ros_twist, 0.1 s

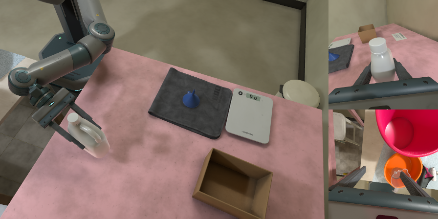R 672 75 235, 0 0 -100, 0 -100 0, 128. L 760 659 98, 21 85 -48, 97 -25 -1, 66. Camera 963 944 795, -48 -11 -87, -32 95 6

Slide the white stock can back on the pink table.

right_twist: {linear: {x: 0.000, y: 0.000, z: 0.000}, angular: {x: 0.00, y: 0.00, z: 0.00}}
right_gripper: {position: 0.128}
left_twist: {linear: {x: -0.048, y: 0.194, z: 0.002}, angular: {x: -0.02, y: 0.02, z: 0.33}}
left_gripper: {position: 0.056}
